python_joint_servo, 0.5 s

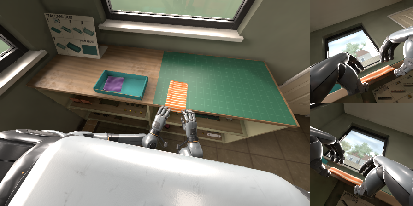R joints -34 8 -25 93 -3 47 6, 408 -123 800, 87 35 -35, 38 0 93, 40, tips 17 19 123, 26 75 125, 6 75 124, -15 75 121. L joints 10 29 -78 78 -106 -73 146, 408 -22 803, 87 -34 -36, -38 0 -92, 39, tips 16 -19 123, 26 -75 125, 6 -75 125, -15 -75 121. Torso joints 683. Base. Head 10 60. Camera 116 11 1420, 49 9 -87, 17 -98 0
right.servo_j([-0.586, 0.134, -0.440, 1.615, -0.054, 0.812, 0.101])
right.gripper.move(0.040)
right.move_thumb(0.017, 0.019, 0.123)
right.move_index(0.026, 0.075, 0.125)
right.move_middle(0.006, 0.075, 0.124)
right.move_ring(-0.015, 0.075, 0.121)
left.servo_j([0.179, 0.501, -1.357, 1.354, -1.854, -1.276, 2.548])
left.gripper.move(0.039)
left.move_thumb(0.016, -0.019, 0.123)
left.move_index(0.026, -0.075, 0.125)
left.move_middle(0.006, -0.075, 0.125)
left.move_ring(-0.015, -0.075, 0.121)
torso.move(0.683)
base.move(0.000, 0.000, 0.000)
head.move(0.175, 1.048)

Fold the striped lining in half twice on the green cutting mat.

right.servo_j([-0.547, 0.165, -0.466, 1.611, 0.021, 0.793, 0.055])
right.move_thumb(0.017, 0.018, 0.123)
right.move_ring(-0.016, 0.075, 0.121)
left.servo_j([0.195, 0.496, -1.350, 1.330, -1.848, -1.267, 2.567])
head.move(0.172, 1.046)
